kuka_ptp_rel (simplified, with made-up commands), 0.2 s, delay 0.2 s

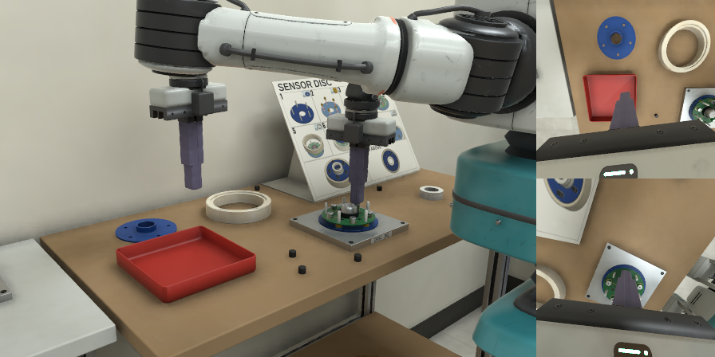R joints 84 17 -91 99 -96 89 -25, 412 -16 894, 0 0 -100, -95 -30 0, 0. L joints 102 54 -100 91 -83 90 -136, 498 320 973, 0 0 -100, 13 -99 0, 0. Torso joints 368. Base. Camera -253 765 1236, 74 -61 -29, -63 -77 0

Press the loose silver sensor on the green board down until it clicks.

R: PTP_REL {A1 -0.18, A2 0.00, A3 -0.14, A4 -0.03, A5 -0.20, A6 -0.17, A7 -0.01}
